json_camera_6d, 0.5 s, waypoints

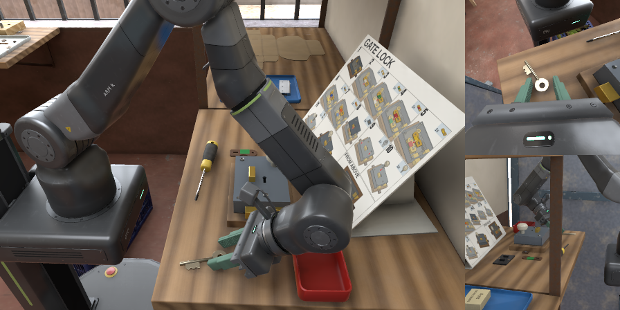R -22 181 627, -69 39 61, 34 -57 75, 42. Camera 537, -1 -80 -60
{"arm": {"position": [-0.022, 0.181, 0.627], "rotation": [-0.637, -0.726, -0.261, 0.341, -0.568, 0.749], "gripper": 0.042}}

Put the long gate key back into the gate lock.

{"arm": {"position": [-0.022, 0.181, 0.627], "rotation": [-0.641, -0.724, -0.256, 0.341, -0.567, 0.749], "gripper": 0.000}}
